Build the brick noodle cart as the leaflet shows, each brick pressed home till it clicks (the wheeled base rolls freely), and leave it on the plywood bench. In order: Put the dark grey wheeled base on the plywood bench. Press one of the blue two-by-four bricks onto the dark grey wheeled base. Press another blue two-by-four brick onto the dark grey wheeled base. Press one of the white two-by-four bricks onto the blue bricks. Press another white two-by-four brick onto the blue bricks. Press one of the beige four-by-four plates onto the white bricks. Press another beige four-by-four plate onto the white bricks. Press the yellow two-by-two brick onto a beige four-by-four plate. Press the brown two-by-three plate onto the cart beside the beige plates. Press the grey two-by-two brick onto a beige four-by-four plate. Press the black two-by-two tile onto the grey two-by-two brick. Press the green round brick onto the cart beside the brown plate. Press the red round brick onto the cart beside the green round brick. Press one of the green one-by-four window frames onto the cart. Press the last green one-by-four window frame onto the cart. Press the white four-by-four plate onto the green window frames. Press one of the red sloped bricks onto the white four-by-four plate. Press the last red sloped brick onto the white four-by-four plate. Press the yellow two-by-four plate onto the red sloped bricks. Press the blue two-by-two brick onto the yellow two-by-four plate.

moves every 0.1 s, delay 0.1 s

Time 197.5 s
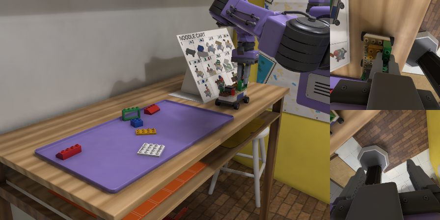C520 R643536561500600500587500549094e721488532 L578587566500600500580500440014e544511492

L501501499
hold
hold
hold
L501499499
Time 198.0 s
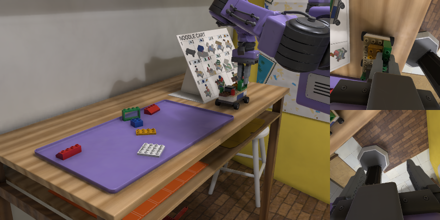C520 R643536561500600500587500549094e721488532 L578587566499600500580501440014e544511492

L501496499
hold
L500498500
L500501500
L501504500
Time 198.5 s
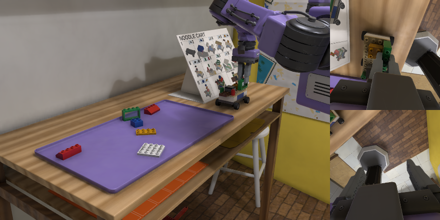C520 R643536561500600500587500549094e721488532 L579586566499600500580500440014e544510492

L500505500
L500504500
L499503501
L498501502
hold
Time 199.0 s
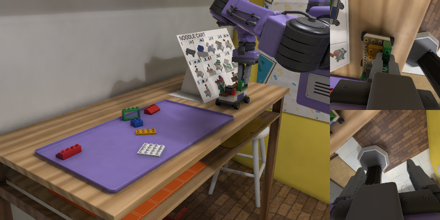C520 R643536561500600500587500549094e721488532 L579587566499600500580501440014e545511492

L498501500
L500501499
hold
L501501499
hold
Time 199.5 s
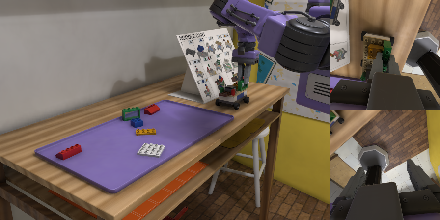C520 R643536561500600500587500549094e721488532 L579587566499600500580501440014e545511492

hold
hold
L500500499
L500497499
hold
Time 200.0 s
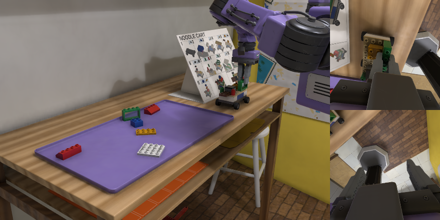C520 R643536561500600500587500549094e721488532 L579587566499600500580501440014e545511492

L501497500
L501500500
L501503500
L500505500
L500504500
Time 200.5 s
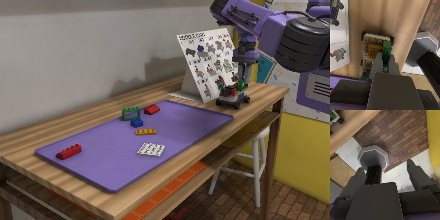C520 R643536561500600500587500549094e721488532 L579587566499600500580501440014e545511492

L499503500
L498503501
L497502502
L498502501
L499502500
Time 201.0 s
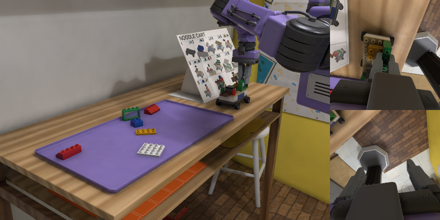C520 R643536561500600500587500549094e721488532 L579587566500600500580500440014e545511492

L500501499
hold
hold
hold
hold
L500500499
